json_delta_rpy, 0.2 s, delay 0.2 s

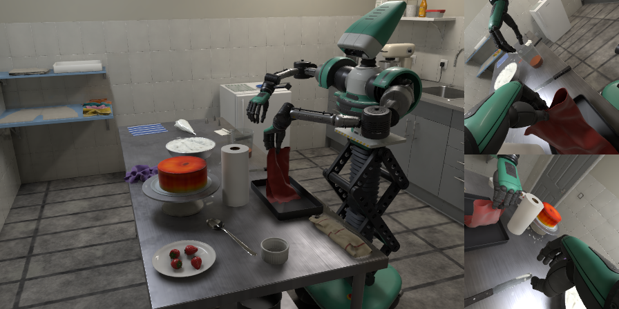R 420 -229 1094, 14 10 -99, 81 56 17, 32, tips 15 23 124, 21 70 126, 4 71 125, -12 71 122, -28 73 109. L 448 29 1032, 0 -5 -100, 7 100 -5, 0, tips 16 -43 126, 22 -55 126, 4 -50 127, -13 -47 122, -27 -49 110. Base. Camera 1142 1490 1594, -30 -89 -34, -95 33 -1

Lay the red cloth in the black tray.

{"right": {"grip": 0.34}, "left": {"position": {"x": 2.1, "y": -7.0, "z": -4.3}, "rotation": {"roll": 0.0, "pitch": -0.2, "yaw": 0.4}}}
